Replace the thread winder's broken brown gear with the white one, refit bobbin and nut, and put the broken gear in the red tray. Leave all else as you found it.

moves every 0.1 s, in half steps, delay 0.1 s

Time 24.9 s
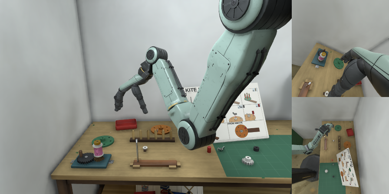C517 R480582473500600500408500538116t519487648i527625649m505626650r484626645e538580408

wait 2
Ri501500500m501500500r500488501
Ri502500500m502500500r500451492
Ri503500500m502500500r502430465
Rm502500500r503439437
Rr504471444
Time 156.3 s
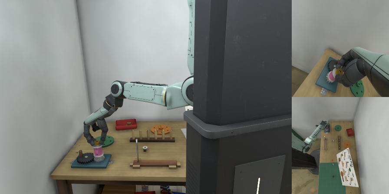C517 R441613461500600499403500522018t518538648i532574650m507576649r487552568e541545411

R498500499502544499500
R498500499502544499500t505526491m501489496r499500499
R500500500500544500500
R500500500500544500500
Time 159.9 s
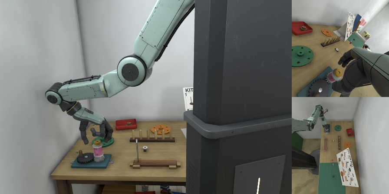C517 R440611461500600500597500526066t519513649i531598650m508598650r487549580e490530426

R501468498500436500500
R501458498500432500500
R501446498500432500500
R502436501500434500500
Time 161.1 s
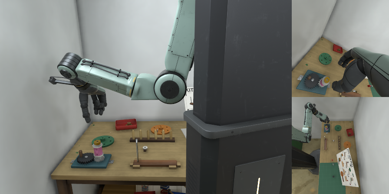C517 R440582461500600501530499595066t519514649i531598650m508598650r487548580e518542415

hold
hold
hold
hold
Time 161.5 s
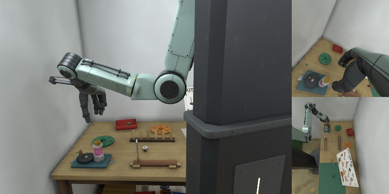C517 R440582461500600501530499595066t519514649i531598650m508598650r487548580e518542415

hold
hold
hold
hold
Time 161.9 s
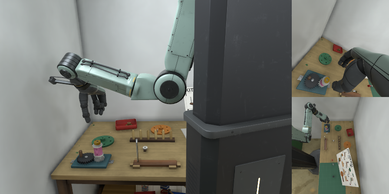C517 R440582461500600501530499595066t519514649i531598650m508598650r487548580e518542415

done
